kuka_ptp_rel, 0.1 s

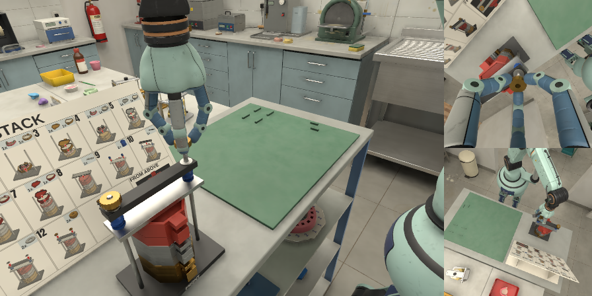R joints -46 17 82 -5 75 -154, 363 355 254, 0 0 -100, -94 -35 0, 23, tips 0 -19 146, 17 9 146, -17 11 146. Torso joints 280. Base. Camera 49 588 476, 59 -61 -53, -74 -67 -5

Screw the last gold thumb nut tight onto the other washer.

PTP_REL {A1 0.06, A2 0.12, A3 0.22, A4 0.00, A5 -0.34, A6 -0.03}
GRIP(8.4)
